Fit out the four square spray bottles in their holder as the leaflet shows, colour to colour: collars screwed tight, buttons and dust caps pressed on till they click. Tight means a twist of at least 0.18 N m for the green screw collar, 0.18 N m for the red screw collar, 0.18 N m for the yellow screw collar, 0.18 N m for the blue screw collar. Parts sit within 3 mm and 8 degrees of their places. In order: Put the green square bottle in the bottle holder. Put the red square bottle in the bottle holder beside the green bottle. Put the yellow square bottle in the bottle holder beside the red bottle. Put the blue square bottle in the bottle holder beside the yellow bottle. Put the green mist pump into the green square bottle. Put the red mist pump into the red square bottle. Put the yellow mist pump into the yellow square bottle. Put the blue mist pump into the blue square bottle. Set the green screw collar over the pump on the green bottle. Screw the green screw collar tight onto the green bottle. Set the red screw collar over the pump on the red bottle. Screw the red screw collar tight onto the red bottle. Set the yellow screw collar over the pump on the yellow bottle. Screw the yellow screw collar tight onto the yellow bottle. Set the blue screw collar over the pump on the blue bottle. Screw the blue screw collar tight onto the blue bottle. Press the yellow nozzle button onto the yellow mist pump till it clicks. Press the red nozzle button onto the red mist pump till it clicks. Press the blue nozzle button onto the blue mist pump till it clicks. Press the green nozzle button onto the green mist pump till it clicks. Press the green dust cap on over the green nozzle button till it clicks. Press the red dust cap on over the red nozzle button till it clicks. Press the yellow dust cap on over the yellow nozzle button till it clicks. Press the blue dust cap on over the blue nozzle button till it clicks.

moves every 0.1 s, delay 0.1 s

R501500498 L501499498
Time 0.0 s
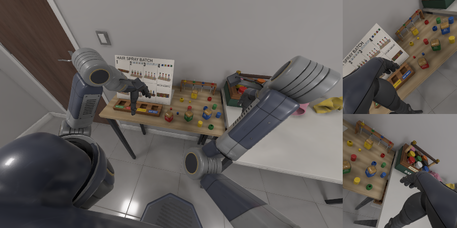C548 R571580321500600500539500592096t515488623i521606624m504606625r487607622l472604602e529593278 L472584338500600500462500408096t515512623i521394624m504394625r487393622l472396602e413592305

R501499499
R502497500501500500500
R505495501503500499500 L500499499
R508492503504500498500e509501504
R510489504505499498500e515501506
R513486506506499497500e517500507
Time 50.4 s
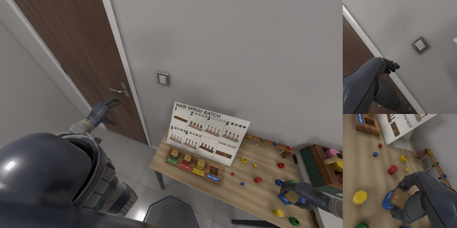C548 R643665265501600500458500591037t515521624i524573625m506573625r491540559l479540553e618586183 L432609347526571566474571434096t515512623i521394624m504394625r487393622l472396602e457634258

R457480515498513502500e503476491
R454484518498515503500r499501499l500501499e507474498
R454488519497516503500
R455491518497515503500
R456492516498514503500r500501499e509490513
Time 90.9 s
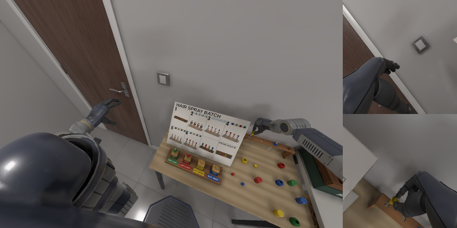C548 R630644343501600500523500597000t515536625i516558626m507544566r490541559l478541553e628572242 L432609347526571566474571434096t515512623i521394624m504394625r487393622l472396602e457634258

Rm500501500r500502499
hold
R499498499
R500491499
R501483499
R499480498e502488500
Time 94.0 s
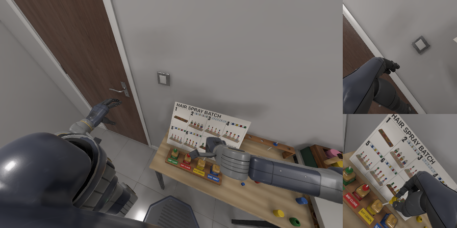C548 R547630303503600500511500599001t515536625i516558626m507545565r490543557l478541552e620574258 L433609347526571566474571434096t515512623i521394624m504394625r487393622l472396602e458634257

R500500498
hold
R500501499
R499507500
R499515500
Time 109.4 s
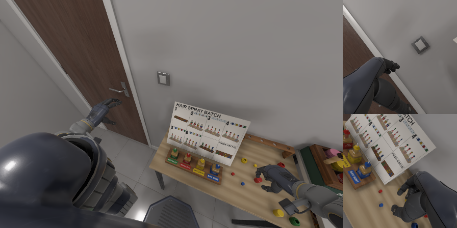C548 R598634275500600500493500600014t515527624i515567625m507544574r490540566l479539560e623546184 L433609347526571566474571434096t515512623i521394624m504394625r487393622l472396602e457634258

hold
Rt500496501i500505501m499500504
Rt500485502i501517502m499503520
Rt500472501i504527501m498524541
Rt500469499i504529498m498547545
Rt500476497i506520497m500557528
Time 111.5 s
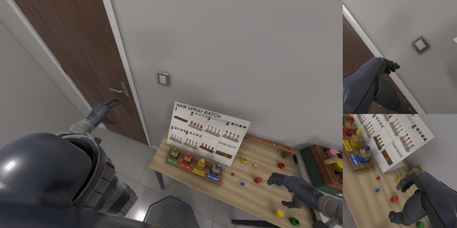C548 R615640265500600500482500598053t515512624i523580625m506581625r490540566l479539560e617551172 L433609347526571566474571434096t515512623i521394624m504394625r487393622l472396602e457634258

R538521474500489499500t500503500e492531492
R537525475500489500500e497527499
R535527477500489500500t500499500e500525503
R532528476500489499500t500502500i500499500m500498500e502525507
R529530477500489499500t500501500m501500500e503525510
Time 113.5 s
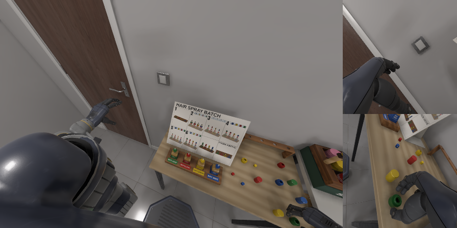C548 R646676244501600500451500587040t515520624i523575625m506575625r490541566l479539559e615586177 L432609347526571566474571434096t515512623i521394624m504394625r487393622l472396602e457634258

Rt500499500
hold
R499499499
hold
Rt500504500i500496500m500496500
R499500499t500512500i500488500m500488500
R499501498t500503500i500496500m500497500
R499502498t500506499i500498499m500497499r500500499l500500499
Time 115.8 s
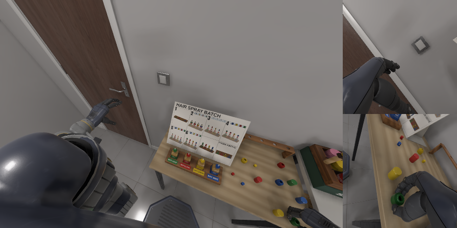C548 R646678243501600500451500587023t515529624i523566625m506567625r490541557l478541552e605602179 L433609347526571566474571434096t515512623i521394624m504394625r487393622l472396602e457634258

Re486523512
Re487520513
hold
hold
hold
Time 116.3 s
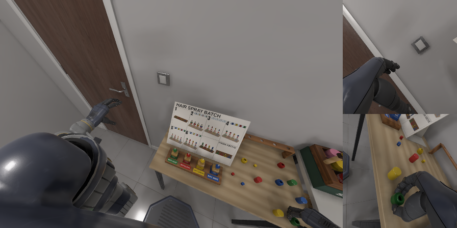C548 R646678243501600500451500587023t515529624i524566625m506567625r490543556l478541551e599613184 L433609347526571566474571434096t515512623i521394624m504394625r487393622l472396602e457634258

R497490499
R493479499500499500500
R485471502500497500500
R475467507501494500500e485510500
R466469511501490500500e478523513
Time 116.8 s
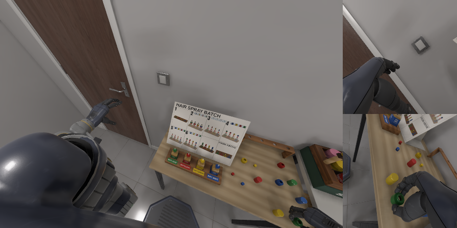C548 R643671244501600500449501586023t515529624i524566625m506567625r490543556l478541551e597612181 L432609347526571566474571434096t515512623i521394624m504394625r487393622l472396602e457634258

R460473513500487500500e478524519
R457478515499485501500e482518517
R455482516499484501500e487513513
R453483518500483501500
R453482520500483501500
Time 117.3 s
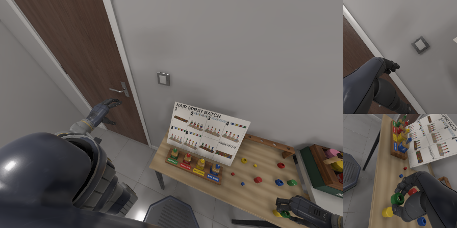C548 R622657251501600500430501571023t515529624i524566625m506567625r490543556l478541551e586623189 L433609347526571566474571434096t515512623i521394624m504394625r487393622l472396602e457634258

R452485520500483501500
R451488520500483501500
R452490522500483500500e507499506
R454492524500483500500t502511497e523490501
R454493523500483501500e535484502
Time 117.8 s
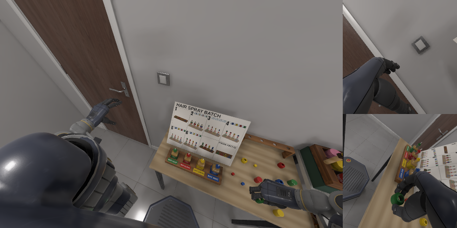C548 R596649263501600500411501545023t515529624i524566625m506567625r490543556l478541551e586625194 L433609347526571566474571434096t515512623i521394624m504394625r487393622l472396602e457634258

R453493522501484501500e534486512
R453494523501484501500e525493526
R453494525501483501500
R454495525501483501500
R455496526501484501500
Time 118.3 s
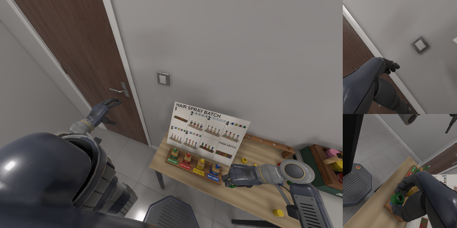C548 R570646276500600500401500514023t516529624i524566625m506567625r490543556l478541551e601620205 L433609347526571566474571434096t515512623i521394624m504394625r487393622l472396602e457634258

R455498527500484500500
R456499528501484500500
R457499529501483501500e502486560
R457498531501483501500
R457499532501484500500
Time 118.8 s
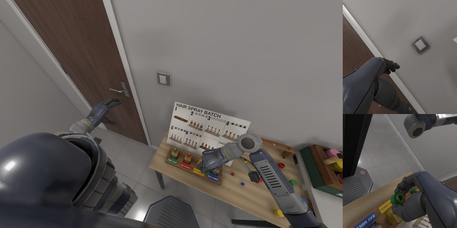C548 R545645291500600500402500482023t516529624i524566625m506567625r490543556l478541551e605615236 L433609347526571566474571434096t515512623i521394624m504394625r487393622l472396602e457634258

R458499531501484501500
R458500530501485501500
R458501530501487501500
R463502530501490501500
R469503529501493500500
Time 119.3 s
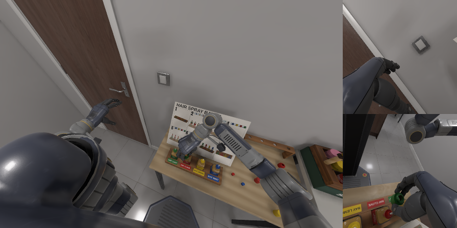C548 R521645308500600500411500454023t516529624i524566625m506567625r490543556l478541551e592605266 L433609347526571566474571434096t515512623i521394624m504394625r487393622l472396602e458634257

R478505522502496500500
R487507515
R495510507501500501500
R500512501i498493498
R502508499
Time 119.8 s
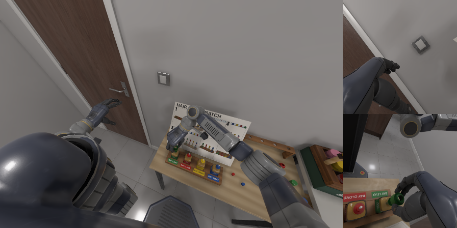C548 R510649318500600500415500447023t516529624i524566625m506567625r490543556l478541551e579600277 L433609347526571566474571434096t515512623i521394624m504394625r487393622l472396602e458634257

hold
R501500499
hold
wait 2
R501499498
R502499497
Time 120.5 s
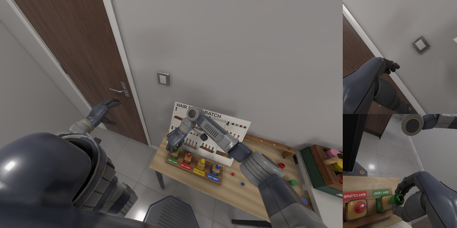C548 R510651319499600501415500448023t516528624i523566625m506566625r490543556l478541551e579601276 L433609347526571566474571434096t515512623i521394624m504394625r487393622l472396602e458634257

hold
Rt500511497
hold
hold
R500501499
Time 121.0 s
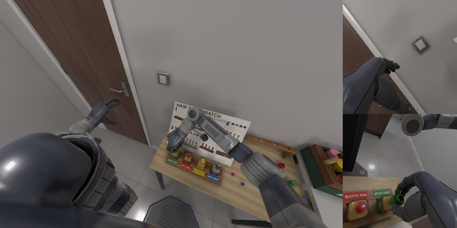C548 R511651318499600501415500448023t515528624i523566625m506566625r490543556l478541551e579602276 L433609347526571566474571434096t515512623i521394624m504394625r487393622l472396602e458634257

R499503499
R499504499
R500504499
R501505498
R501505498
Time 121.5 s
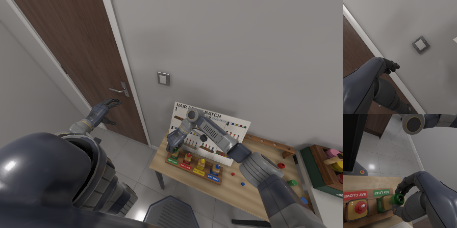C548 R510653318499600501415500448023t515528624i523566625m506566625r490543556l478541551e578602276 L433609347526571566474571434096t515512623i521394624m504394625r487393622l472396602e458634257

R501504499
hold
R500500499
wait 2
R501500499500522500500t501514497i499493498m500493498
R501500498500545500500t501517495i499491497m500491497e527524468
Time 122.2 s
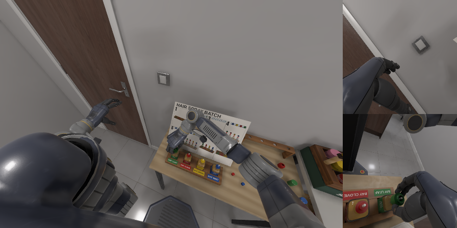C548 R510654318499600501415500448023t515528624i523566625m506566625r490543556l478541551e578603276 L433609347526571566474571434096t515512623i521394624m504394625r487393622l472396602e458634257

R501500497500553500500t502518495
R501501497500554500500
R500501499501554500500t504518495
R500500500501553500500
R500500499500553500500
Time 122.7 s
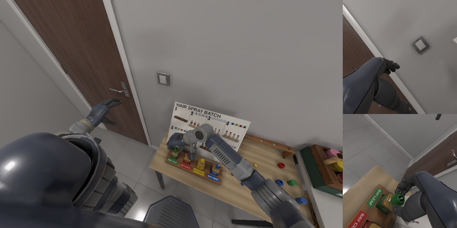C548 R510655318500600501407500538022t514529624i524565624m507566625r490543556l478541551e587617256 L432609347526571566474571434096t515512623i521394624m504394625r487393622l472396602e457634258

R499500499500553500500
R499500499500553499500
R500500499500554499500
R500501499501554499500e471500516
R500501499501554499500
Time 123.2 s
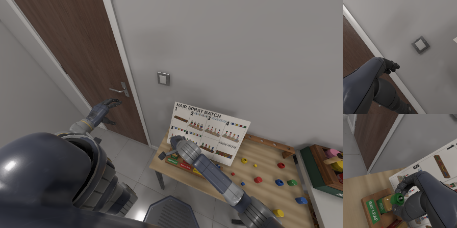C548 R510654318500600499483501598022t515529624i524565624m507566625r490543556l478541551e574627247 L433609347526571566474571434096t515512623i521394624m504394625r487393622l472396602e458634258

R500500499500554499500
R499500498500550499500
R499499498500531499500
R500499498
hold
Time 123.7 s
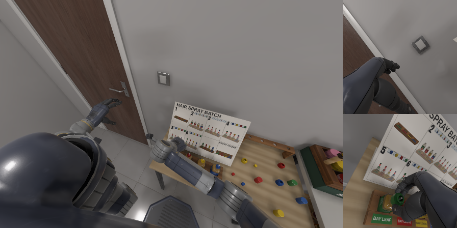C548 R510654318501600500564500577022t515529624i524565624m507566625r490543556l478541551e558622258 L433609347526571566474571434096t515512623i521394624m504394625r487393622l472396602e458634257

hold
hold
R500500499500504500500t503514496i499493498m499493497
R500500499500505500500t501505499i500498499m500498499
R501500499500488500500t500499500i500501500m500501500e511501497
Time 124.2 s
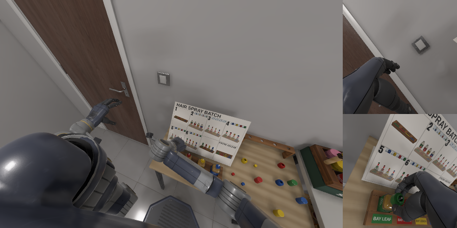C548 R510654318501600500567500575022t515529624i524565624m506566625r490543556l478541551e557622259 L433609347526571566474571434096t515512623i521394624m504394625r487393622l472396602e458634258

R501500499500468500500t500498500i500502500m501502500
R502500498500456500500t500497500i500503500m500503500
R502500497500451500500t500496500i500504500m500504500
R501499498500449500500t500494500i500505500m500505500r500498504l500499504e531507476
R500499499500448500500i500504501r500499503l500499503
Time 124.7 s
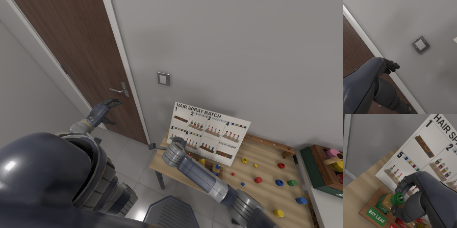C548 R510655318501600499514500599030t515525624i524570624m506570625r490543556l478541551e569626250 L433609347526571566474571434096t515512623i521394624m504394625r487393622l472396602e458634257

R500499500500448501500i500502501r500498506l501498505
R501499500500448501500t500499500r500499504l500500503e530487507
R501499500500449501500r500500504l500500503
R502499499500449501500r500500502l500500502
R501499499500448501500r500500502
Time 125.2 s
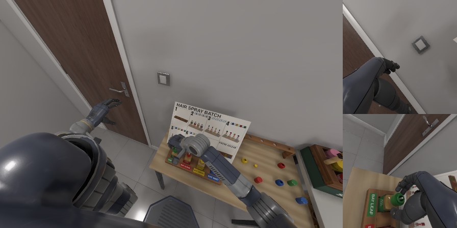C548 R510655318502600501426501567038t515520624i524573625m507573625r490541563l478540557e585622250 L433609347526571566474571434096t515512623i521394624m504394625r487393622l472396602e458634258

R501499499499448501500r500500502l501500501
R500499500499448501500r500500502l501500501
R499498500500448501500r500499501
R499498499500448500500r500499501l500499501
R500498499500449500500
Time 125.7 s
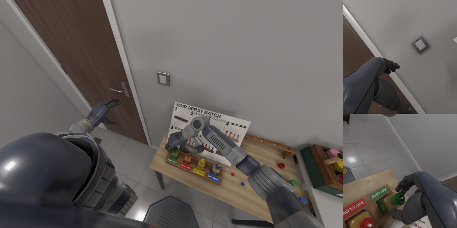C548 R510655318500600501403500475038t515520624i524573625m507573625r490541566l479540559e584607269 L433609347526571566474571434096t515512623i521394624m504394625r487393622l472396602e458634257

R500499499500449500500
R501499499500452500500
R501498499499470500500
R501498499500490500500e489490507
hold
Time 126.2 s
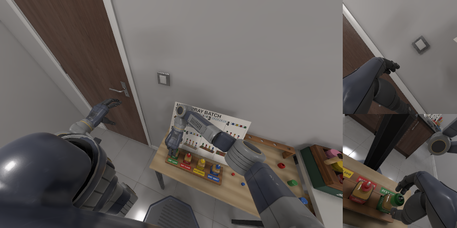C548 R510654318499600500454499411038t515520624i524573625m507573625r490540566l478539559e564594284 L433609346526571566474571434096t515512623i521394624m504394625r487393622l472396602e458634257

R502500498500500500500
hold
hold
hold
hold
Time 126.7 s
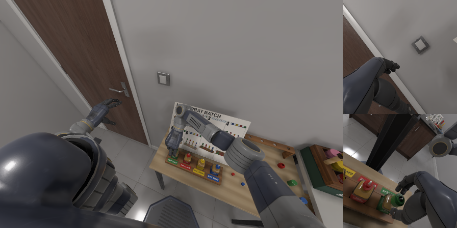C548 R510655318499600500455499411038t515520624i524573625m507573625r490540566l478539559e564593284 L433609347526571566474571434096t515512623i521394624m504394625r487393622l472396602e458634257

R501500499501502500500t500508500i500491500m500492500
R501500498501504500500t500511500i500488500m500489500
R501499498500505500500t500511500i500492500m500489500
R501499498500505500500t500499500i500499500m499500500
R501500499500506500500t501507498i499496499m499498499r500500499
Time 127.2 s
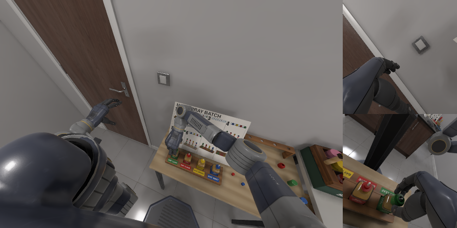C548 R510655318499600500451500413024t515526625i524565626m507566626r490540566l478539559e565594284 L433609347526571566474571434096t515512623i521394624m504394625r487393622l472396602e458634257

R500500499500511500500t502516495i498492497m499494496r500500497l501501498
R500500499500528500500t503521493i498489496m500490495
R501500499501544500500m500490496r500500497l501501497
R501500499501552500500t503520494i499489497m500489497r500500497e542528467
R501500498500554500500r500500497l500500498
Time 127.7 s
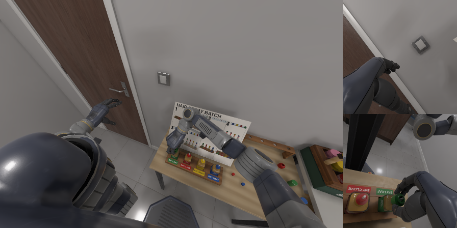C548 R510655318500600501419501441022t515528624i524564625m506566624r490540563l479540557e577601277 L433609347526571566474571434096t515512623i521394624m504394625r487393622l472396602e458634257

R501500498500553500500i498489497r500500497l500500498
R500501498500553500500
R500501498500552500500r500501497l500501498
R500500498500551500500
R500500498500552500500r500501498l500501498
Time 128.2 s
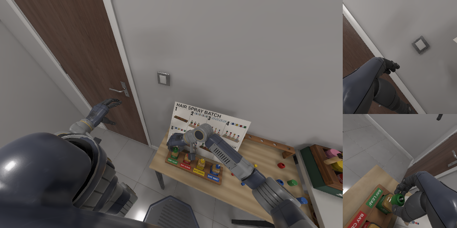C548 R510655318501600501407500536022t515528624i524564625m507566625r490540559l479540554e589616257 L433609347526571566474571434096t515512623i521394624m504394625r487393622l472396602e458634258

R500500498501553500500
R500500498500554499500r499501499l500501498
R500500499500554499500e470508502
R500500499500554499500
R500501499500554499500r500501499
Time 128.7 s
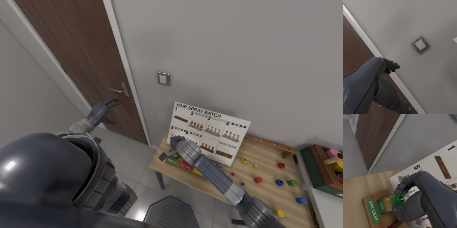C548 R510655318500600500480500598022t515528624i524563625m507566625r490542557l478542551e576626247 L433609347526571566474571434096t515512623i521394624m504394625r487393622l472396602e458634258

R500501499499554499500e463489531
R500500498499551499500
R500500497500533498500
R500500497500512499500
hold
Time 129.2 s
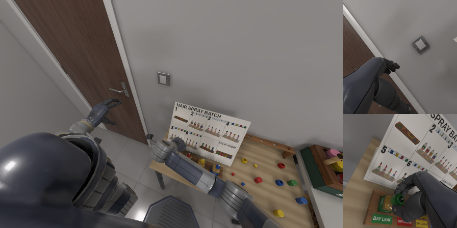C548 R510655318501600500564499577022t515528624i524563625m507566625r490542556l478542551e559622258 L433609347526571566474571434096t515512623i521394624m504394625r487393622l472396602e458634257

hold
hold
R500500498499504500500t503518494i498491497m499490496r500501500
Rt501508498i499496499m500496498
R500500498500488500500t500499500i500501500m500501500r500499500
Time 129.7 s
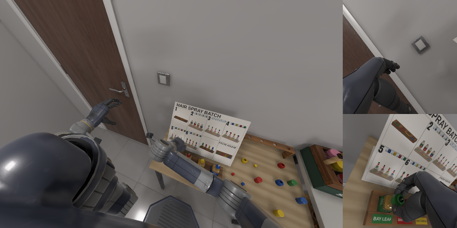C548 R510655318501600499567500574022t515528624i524564625m506566625r490543556l478542551e557622259 L433609347526571566474571434096t515512623i521394624m504394625r487393622l472396602e458634257

R501501499500469500500t500498500i500502500m500502500r500499500
R502500498500456500500t500498500i500503500m500503500e534510478
R502499498500450500500t499497500i500503500m500504500
R501499498500448501500t499494500i500507500m500505500r500499502l500499501e534507475
R501500499501448501500t500496500m500504500r500499506l501498505
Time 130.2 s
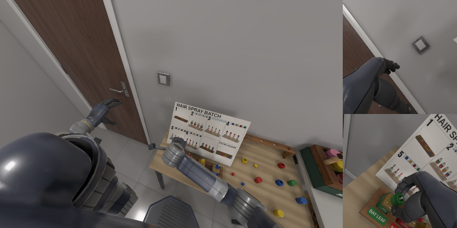C548 R510655318502600499515501599029t515525624i524568626m506569625r490542556l478542551e570626251 L433609347526571566474571434096t515512623i521394624m504394625r487393622l472396602e458634258

R501499500501448501500r500499506l500499504
R500498500500448501500i500501500r500499503l501498504e531486508
R501498500500448501500r500500502l501498503
R502499500500448501500r500500502l501499503
R502499500500448501500r500500502
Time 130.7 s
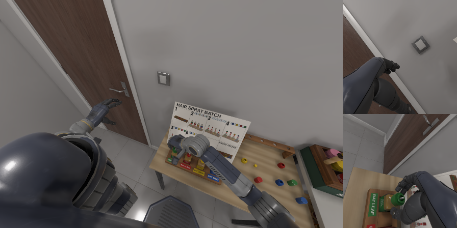C548 R510655318502600500426501567038t515521624i524574626m506573625r490540562l479539556e586621251 L433609347526571566474571434096t515512623i521394624m504394625r487393622l472396602e458634258

R501499500500448501500r500500502
R500498500500448501500r500500502l500500501
R499497500500448501500l500500501
R500498500500448501500l500500501
R500498500500448501500
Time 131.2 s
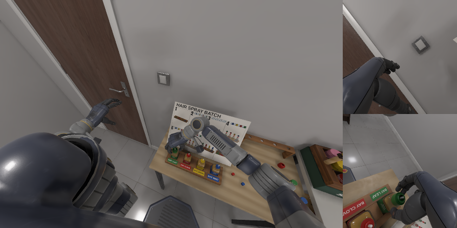C548 R510655318501600501403501475038t515520624i524574626m506573625r490540566l479539559e584606270 L433609347526571566474571434096t515512623i521394624m504394625r487393622l472396602e458634257

R500498500500449501500e456468534
R501499499500452500500
R501498499500470500500
hold
hold
